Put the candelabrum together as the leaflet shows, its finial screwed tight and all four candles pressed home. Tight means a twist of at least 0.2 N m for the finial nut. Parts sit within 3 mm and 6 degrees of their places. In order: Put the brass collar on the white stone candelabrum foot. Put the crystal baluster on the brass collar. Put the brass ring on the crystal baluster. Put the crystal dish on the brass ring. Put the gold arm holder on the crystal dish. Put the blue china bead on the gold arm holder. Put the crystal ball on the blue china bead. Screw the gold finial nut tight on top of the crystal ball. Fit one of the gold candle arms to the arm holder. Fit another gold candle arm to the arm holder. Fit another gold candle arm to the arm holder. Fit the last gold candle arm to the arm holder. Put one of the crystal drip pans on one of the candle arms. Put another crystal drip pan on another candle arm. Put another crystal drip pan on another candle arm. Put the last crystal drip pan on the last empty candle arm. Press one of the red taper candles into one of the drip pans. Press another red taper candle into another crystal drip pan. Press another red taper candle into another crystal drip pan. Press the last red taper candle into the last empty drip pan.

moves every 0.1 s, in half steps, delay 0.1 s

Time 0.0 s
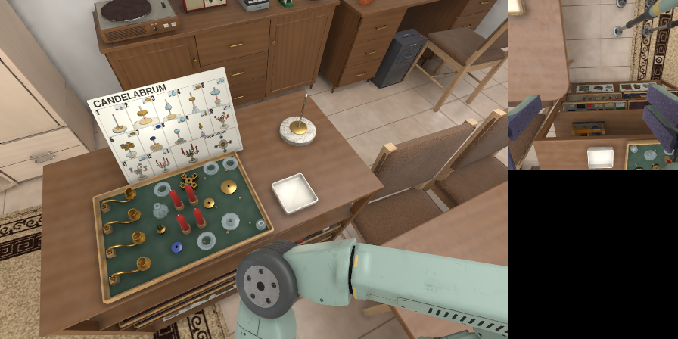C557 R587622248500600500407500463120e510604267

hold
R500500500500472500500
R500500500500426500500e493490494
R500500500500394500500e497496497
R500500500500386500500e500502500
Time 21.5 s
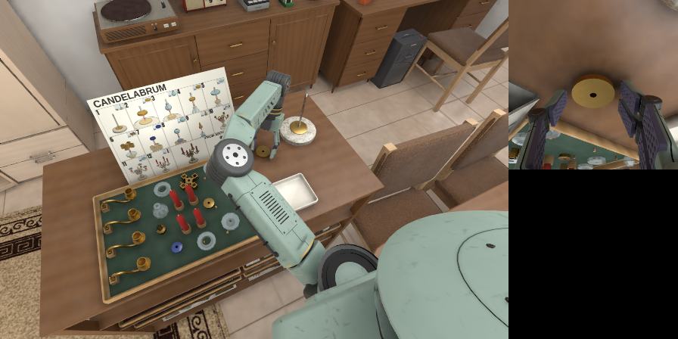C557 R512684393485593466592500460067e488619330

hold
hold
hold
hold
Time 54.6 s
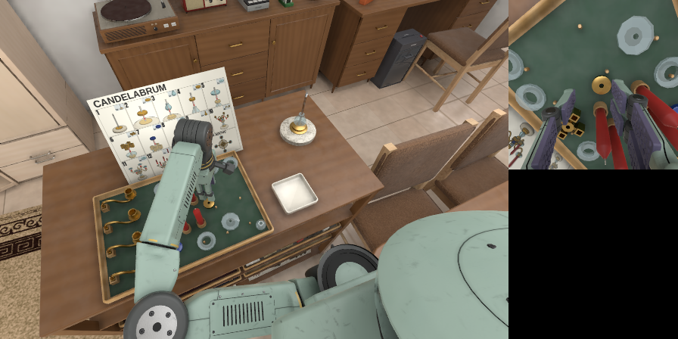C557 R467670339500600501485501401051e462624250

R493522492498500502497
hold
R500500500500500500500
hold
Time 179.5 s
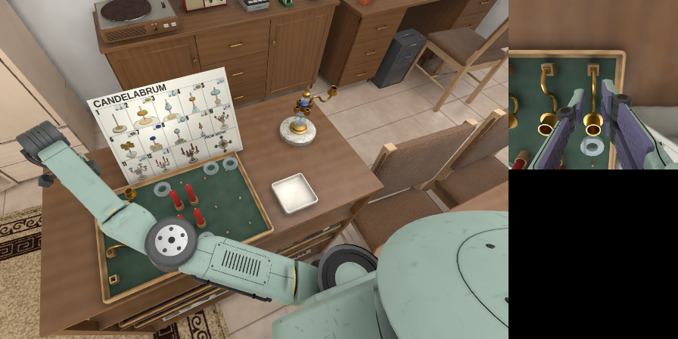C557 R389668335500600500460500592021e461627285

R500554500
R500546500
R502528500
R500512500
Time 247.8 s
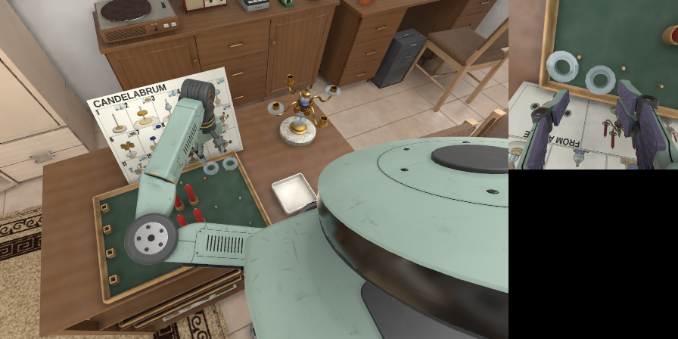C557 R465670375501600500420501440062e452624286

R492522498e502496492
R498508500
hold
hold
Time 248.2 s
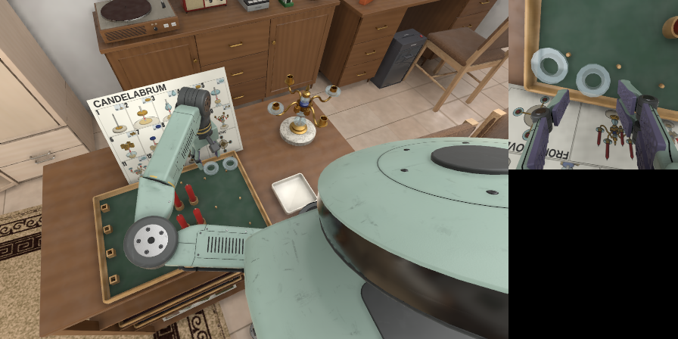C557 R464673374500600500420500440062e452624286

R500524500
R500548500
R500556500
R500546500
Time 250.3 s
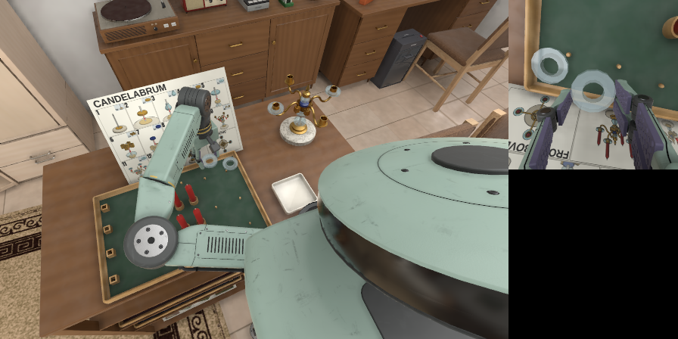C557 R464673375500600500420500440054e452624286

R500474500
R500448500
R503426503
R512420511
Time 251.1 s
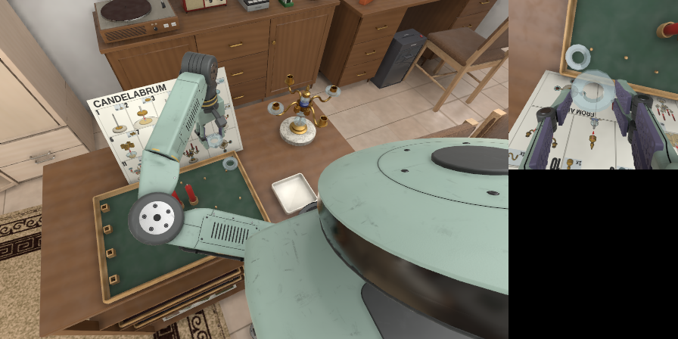C557 R473651384500600500420500440054e457612299

R579466579e530466588
R581470579e535468590
R579472579500500498500e539474591
R578472581
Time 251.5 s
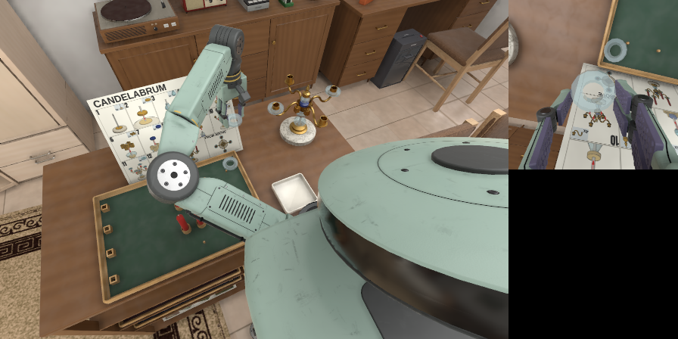C557 R489644401500600499420500440054e464606318

R578474581
R580472581
R580472581500500500500
R579474579
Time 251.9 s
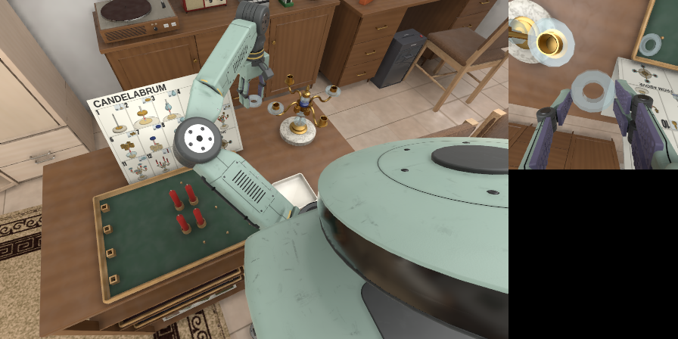C557 R505639417501600498420500440054e475603337

R578474581
R576476580502500498500
R578478581
R578484581
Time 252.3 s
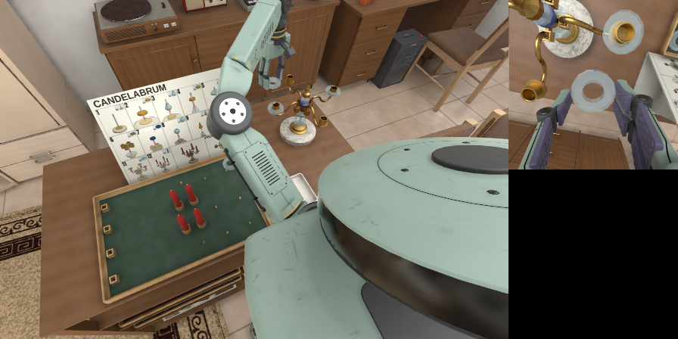C557 R522633434502600498420500440054e493603355

R573494576
R561506565
R538516541
R516522520500500500500
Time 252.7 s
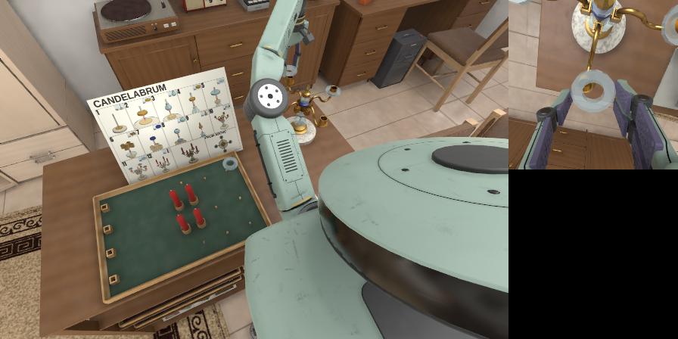C557 R535634447502600498420500441054e511605367

R501524506
R500524502
R498520500
R500516500
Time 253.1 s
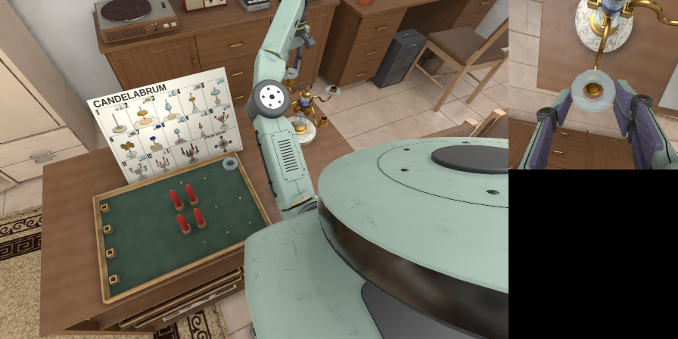C557 R535638448502600498420500441054e510607367

R498510500
R500504500
hold
hold
R500510500
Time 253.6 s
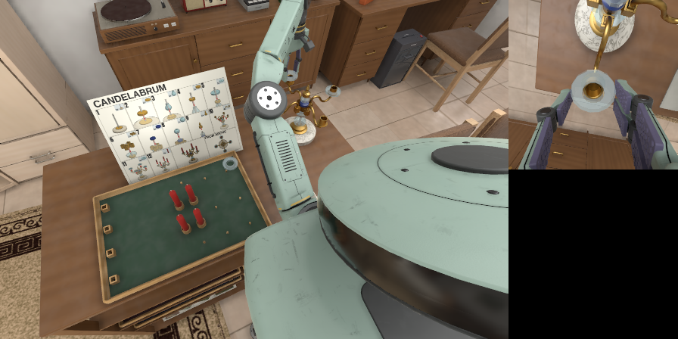C557 R535640448502600498420500440054e509608367

R500520500
R500522500
R500518498
R500510500
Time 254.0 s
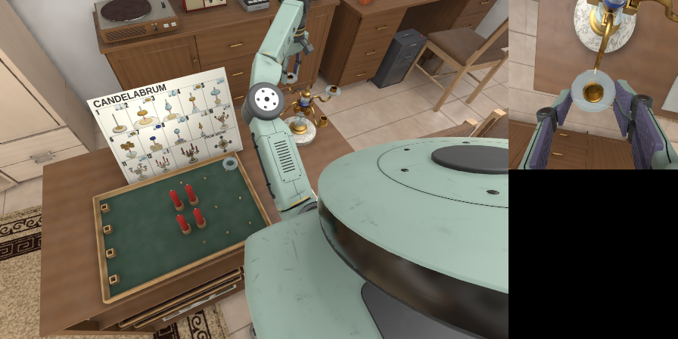C557 R535643448502600498420500441054e507609367

R500506500500500500514
hold
hold
hold
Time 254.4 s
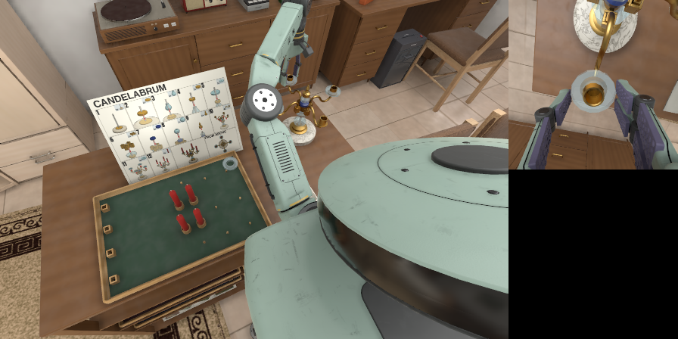C557 R535644448502600498420500441063e506610367

hold
hold
R500474500
R497448497502496500500
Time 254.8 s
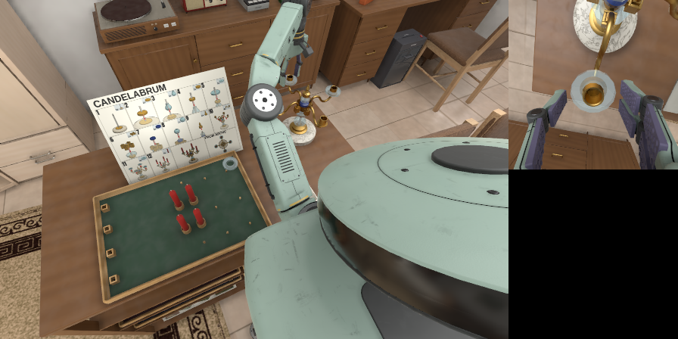C557 R535644448502600498420500441068e507609367

R487438483502488500500
R473448465500480500500
R454466449500472500500e443466453
R444480436500466500503
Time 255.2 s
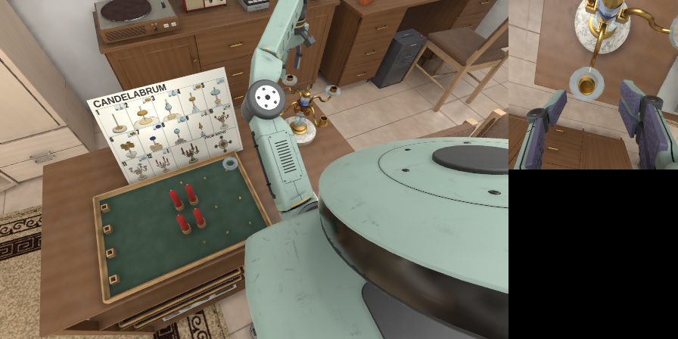C557 R531633443502600499426501433068e503603361

R443496432500462500503
R449506435498460500503e425496442
R450516440498460500495e428510447
R455520445498462500500e437510449
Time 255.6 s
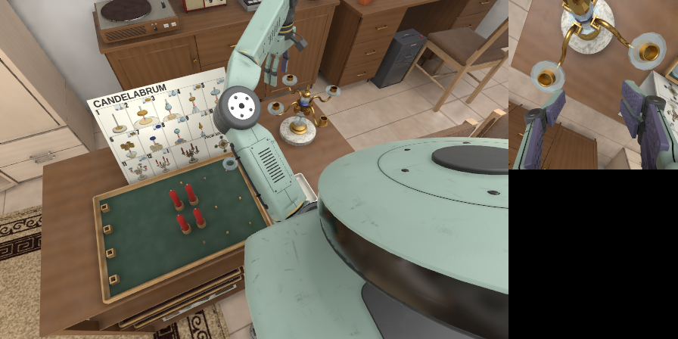C557 R520632429502600500447501415071e487601348

R456524447498460500500e442510448
R462522451498462500500e446520455
R463524453500462500500e450522456
R463528453500462500500
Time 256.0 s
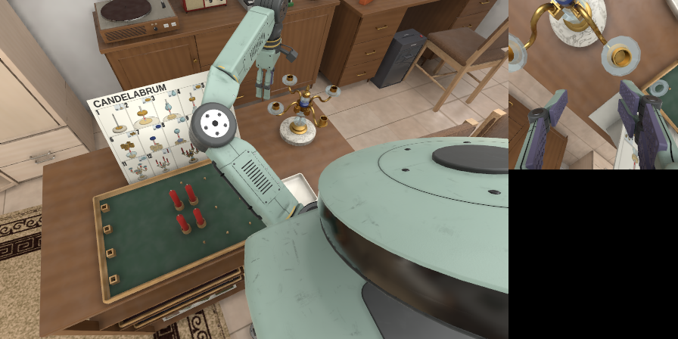C557 R512637419502600500472501404066e475604338

R461528453498460500500
R463528453498460500503
R467530454498462500503
R467530454498462500497e468514452
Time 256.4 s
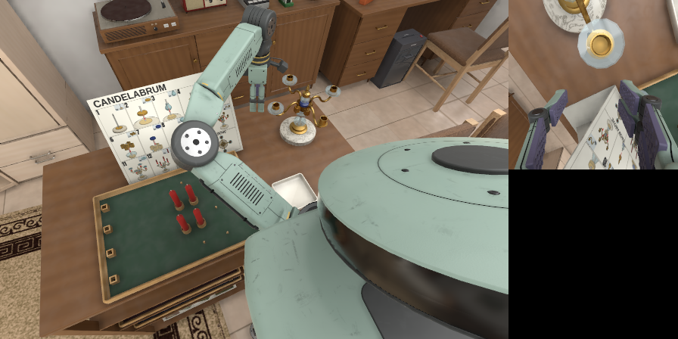C557 R504642409501600501501501400069e468604327

R465530453498462500500e464530457
R465532455500462500494e469526456
R463536453500462502500
R463534453500462502500
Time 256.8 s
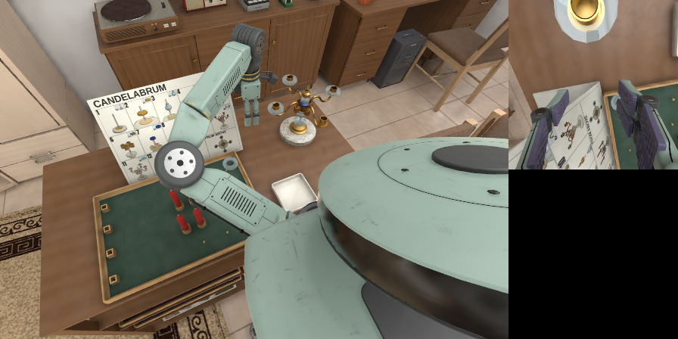C557 R497649399501600501528501404063e461609316

R462536451498460500500
R462538449498460500500
R461542446498462500500
R457548443498462500503
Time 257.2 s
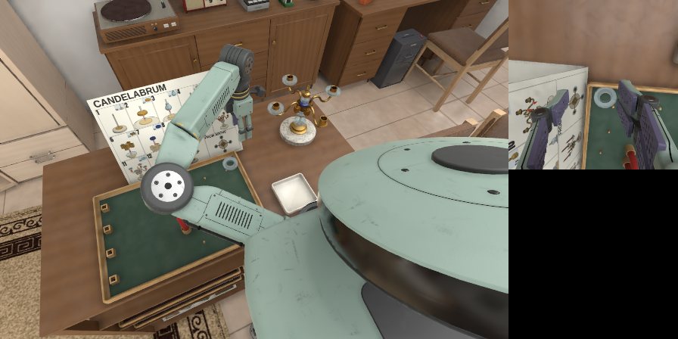C557 R489657389500600501554501416063e458610303

R457556443500464500500
R459562444500466500500
R470558461500476500495
R484546480498486500500
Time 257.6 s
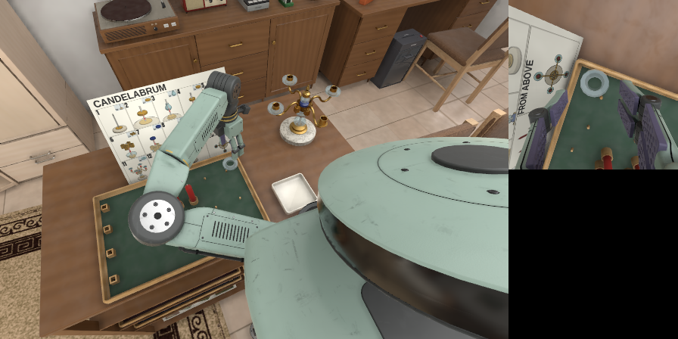C557 R481669377500600501573501432066e455615290

R495526495
hold
hold
hold
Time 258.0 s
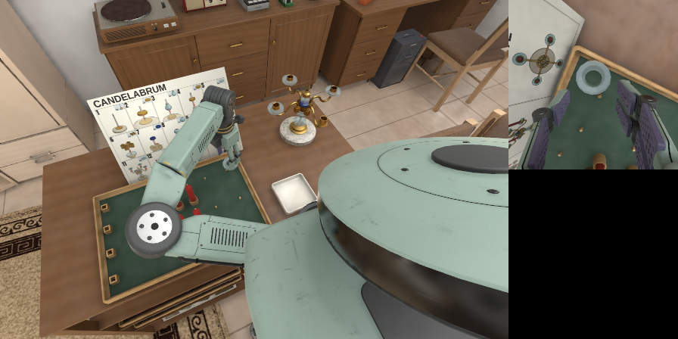C557 R480673376500600500575500434061e455616289

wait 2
R500524500
R500548500
R500556498
R500544500
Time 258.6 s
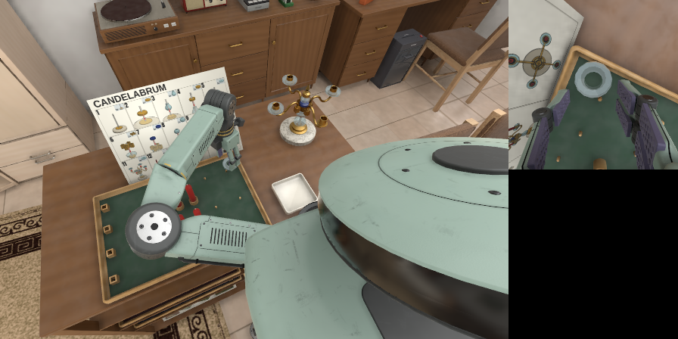C557 R480680376500600500575500434061e454619289

R500526500
R500512500
R500504500
hold
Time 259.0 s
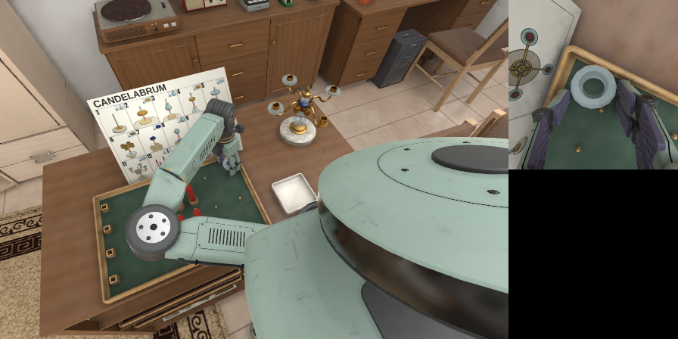C557 R480684376500600500575500434061e453621290

R500500500
R500498500500500500490
hold
R500500500
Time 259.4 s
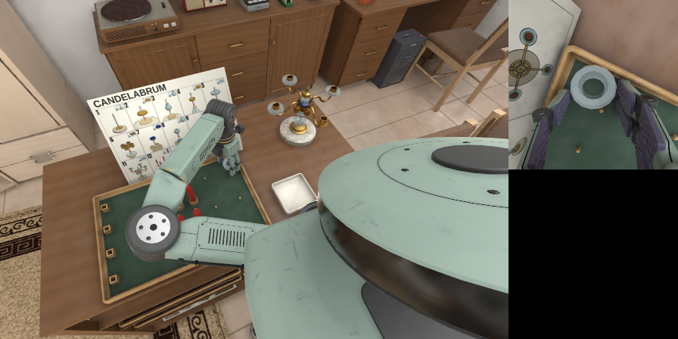C557 R480684376500600500575500434057e453621290

hold
hold
R500500500500500500494
R500498500
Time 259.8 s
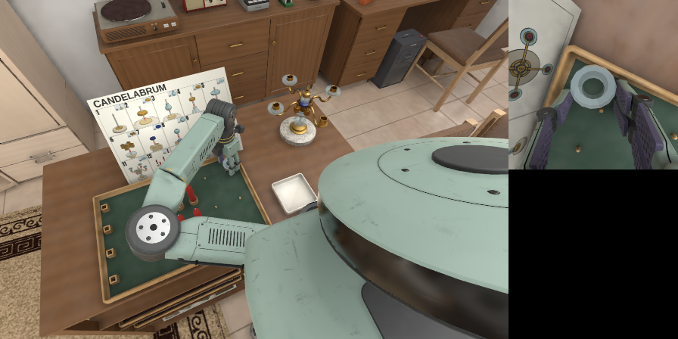C557 R480684376500600500575500434054e453621289

R500480500
R500460500
R500446500
R500448500
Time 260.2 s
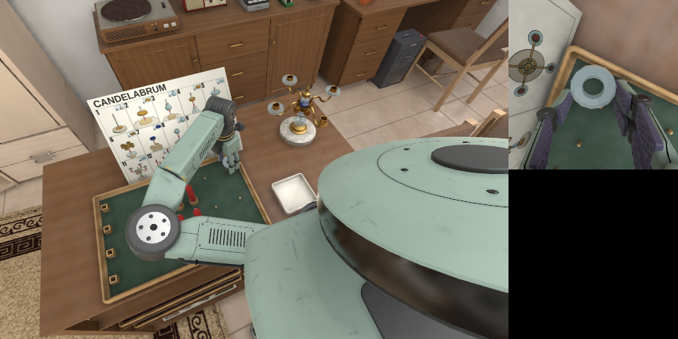C557 R480679376500600500575500434054e454618289

R500466500
hold
hold
hold
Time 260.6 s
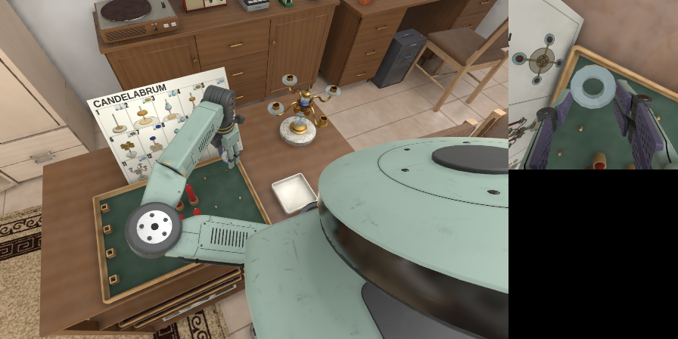C557 R480673376500600500575500434054e455616289

R521486505
R547472508e501496525
R575458514e501500543
R589452516500500500500e507486551
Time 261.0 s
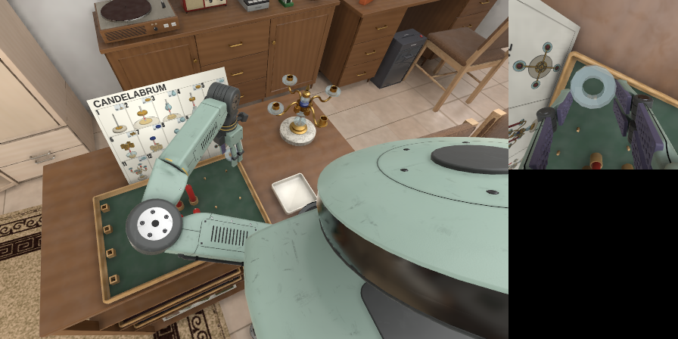C557 R486669377500600500575500434054e455615294

R597444517502500500500
R600442518e518472565
R599444518e518488576
R598446520e527478574
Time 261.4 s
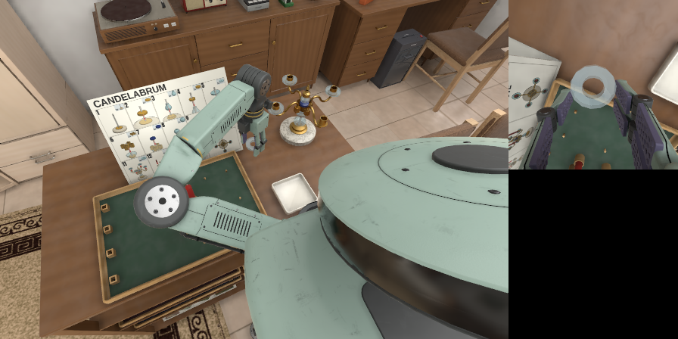C557 R506658381499600501575502434054e459610307

R598444520500500500500e532478579
R599442518502500500500e535482582
R600444518e543478581
R599446518e549484585
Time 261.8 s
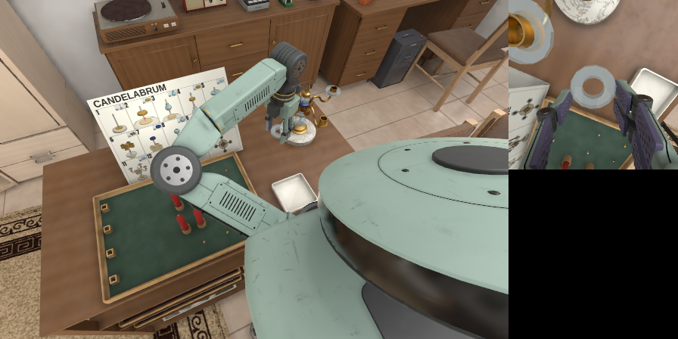C557 R526646385499600502575502434054e466605323

R602446519e558480582
R600452520502500500500e562482581
R594462519e563490577
R581478514e555492559
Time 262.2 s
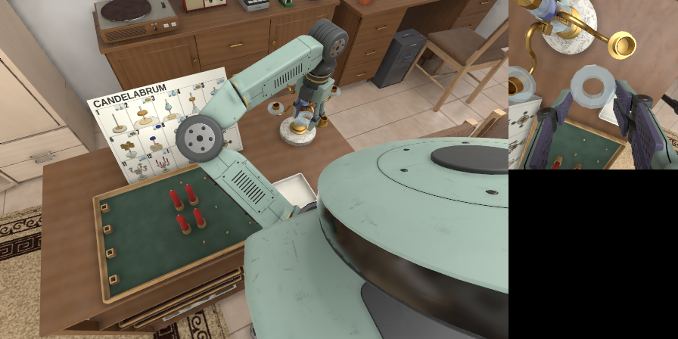C557 R547636389498600502576503435054e479601341

R553498510
R527514506
R508522502
R502524500
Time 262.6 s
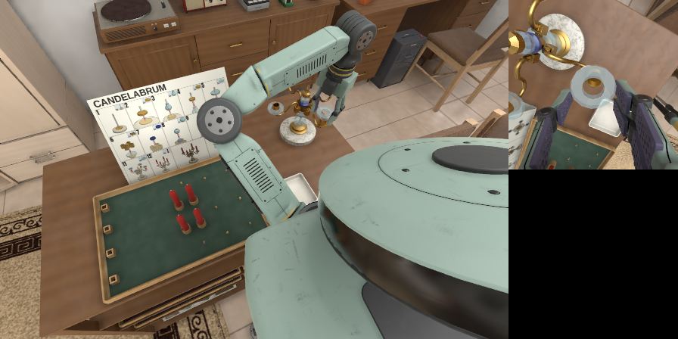C557 R557636391498600503576503435054e483601346

R500520500
R500516500
R500508500
hold
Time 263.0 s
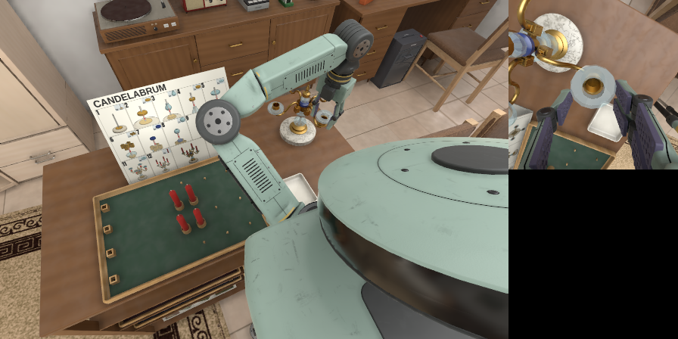C557 R557640391498600503575503434054e482602346

hold
R498510500
R498520500
R500524502
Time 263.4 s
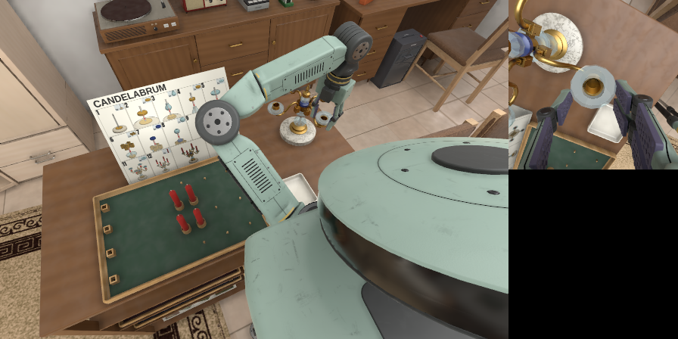C557 R557642391498600503576503435054e482603346

R500518502
R500510500
R500504500500500500515
R500500500500500500514
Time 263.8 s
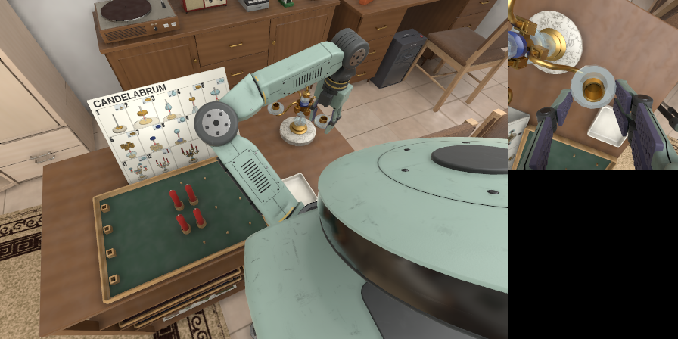C557 R557644391498600503575503434055e481604346

R500500500
hold
hold
hold
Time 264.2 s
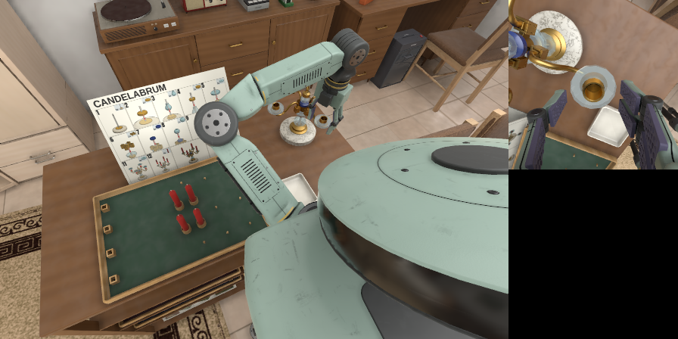C557 R557644391498600503575503434068e481604346

R495482497
R483464492
R458462478500500500503
R430474466500498500494
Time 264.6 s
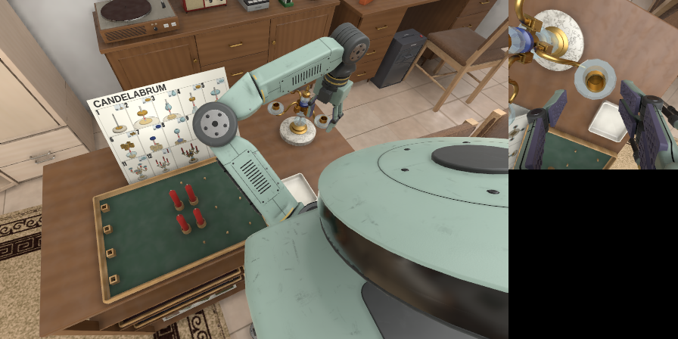C557 R553639389498600503575503434068e479603343

R411488458
R402498454498500500488
R400506453498500500500
R398508453498498500495
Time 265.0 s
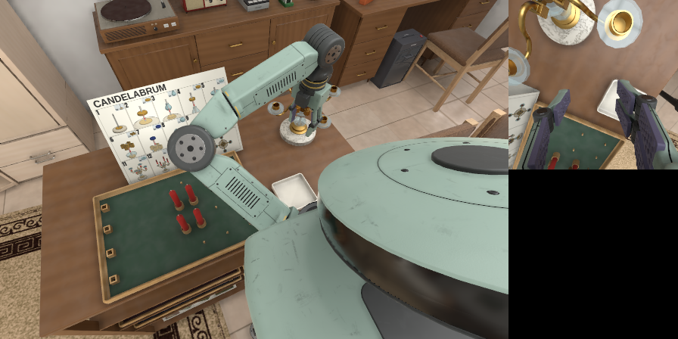C557 R534638380499600503576502435059e466609328

R396510450e449522399
R400512451498498502495e461504387
R400512451e473496379
R400512453498498502494e480504385
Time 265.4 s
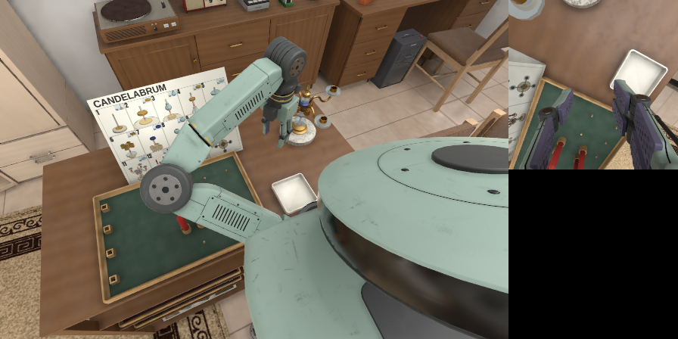C557 R513640369499600502577502436050e457612305

R400510453e488506389
R402510454498498500494e498502391
R400512451e508496389
R400512451498498500496e511502402
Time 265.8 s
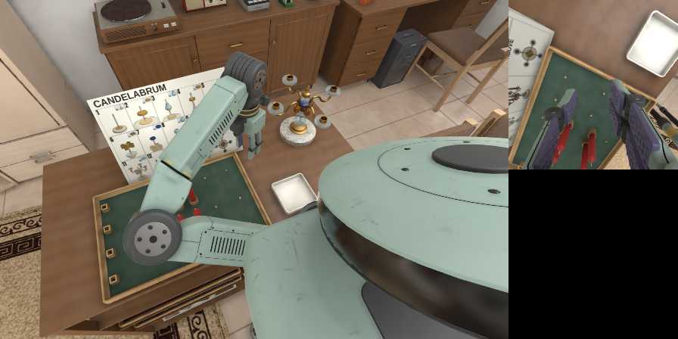C557 R492642359500600502577501437041e456613282

R400512453e518498408
R402512454498500502496e518502420
R398516451e525496424
R400518453500498502497e518508436
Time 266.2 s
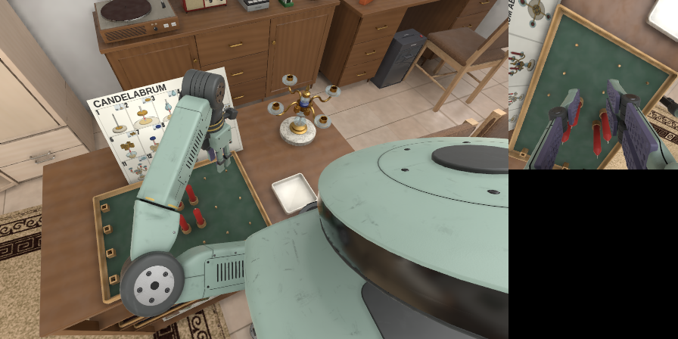C557 R472645349500600500578500437034e460613264

R407524457e514516448
R418532461e518504455
R442538473e516500467
R470534487
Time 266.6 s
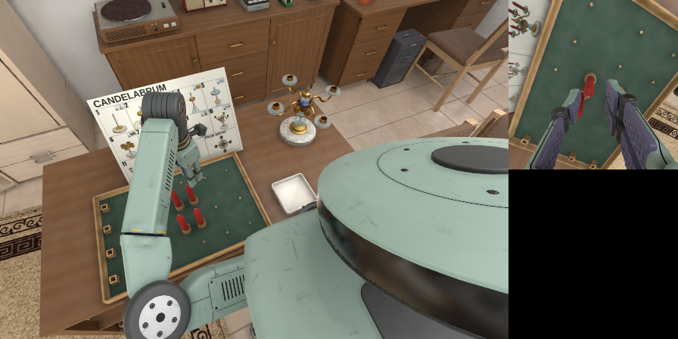C557 R455651341500600501578500438032e464615254

R490522498
hold
R502500500
hold
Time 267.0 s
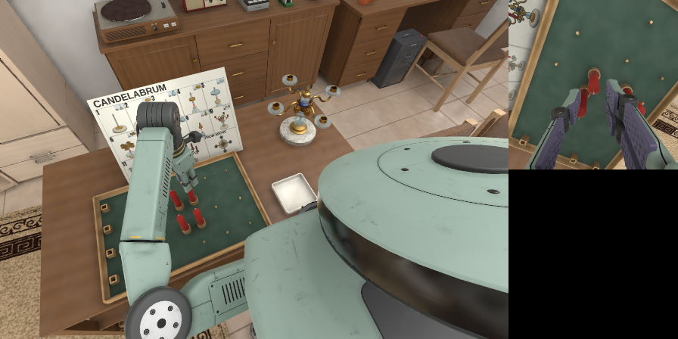C557 R454654341500600501578501438032e464616253

R500504500
R500518500
R500536500
R500554500
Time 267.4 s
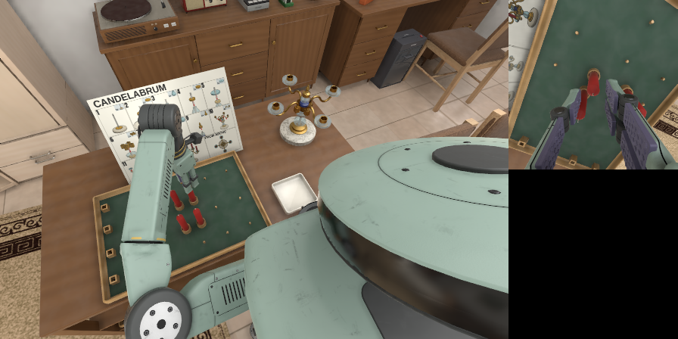C557 R454658341499600501578501438032e463618253

R500566500
R500570500
R500566500
R500550500
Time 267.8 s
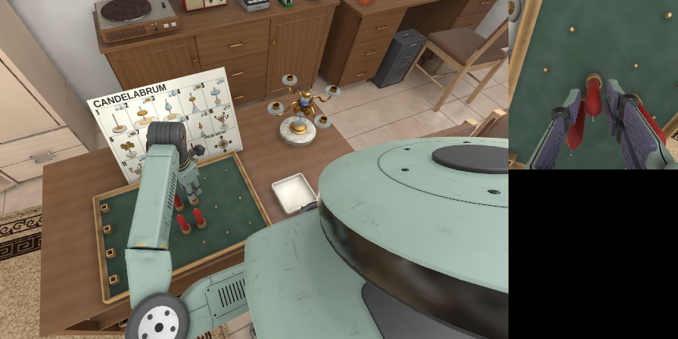C557 R454672341500600500578501438032e462625251

R500532500
R500520498
hold
R500502500
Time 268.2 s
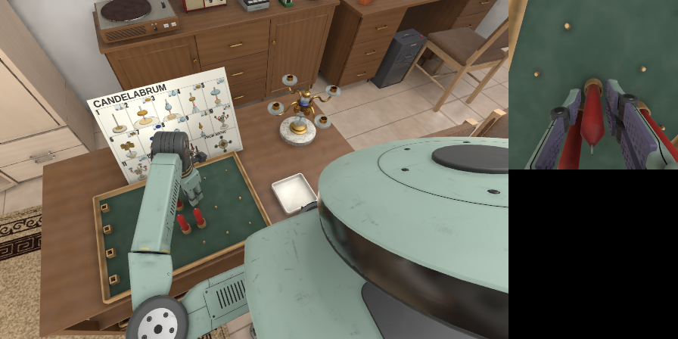C557 R454677340499600501578501438032e461627251

hold
R500500500498500500482
R500500500
hold
hold
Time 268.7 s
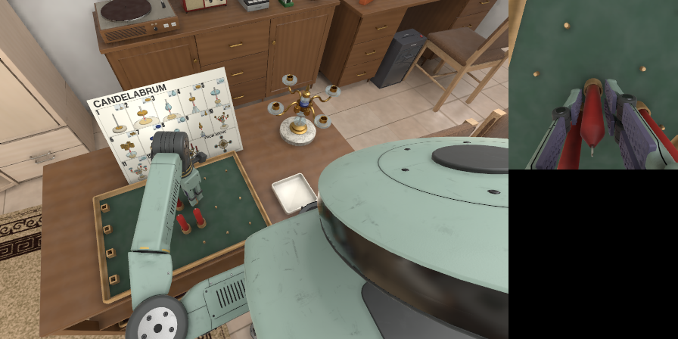C557 R454677340500600500578500438022e461627251

hold
R500500500502500500494
hold
hold
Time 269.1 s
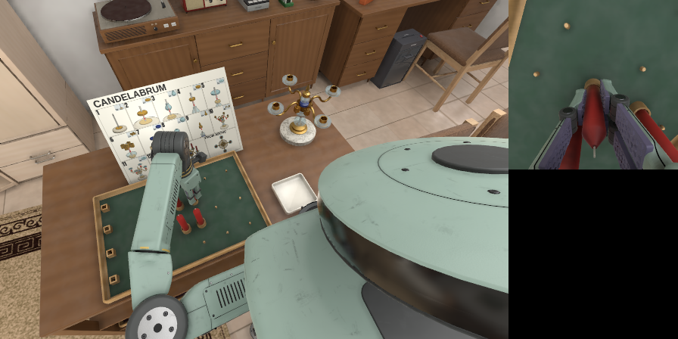C557 R454677340499600500578501438017e461627251

R500490500
R500470500
R500452500
R500444500
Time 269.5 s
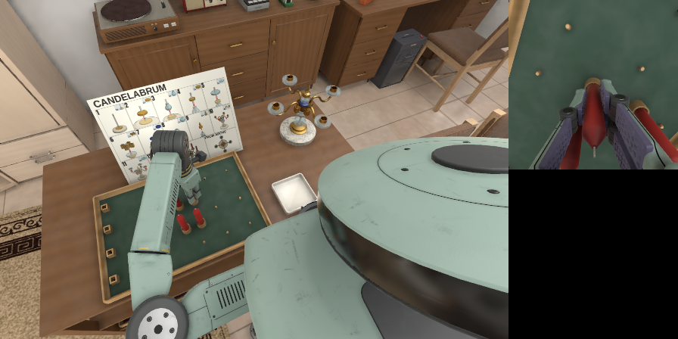C557 R454673341499600501578501438017e462625251

R500456500
R500476500
hold
hold
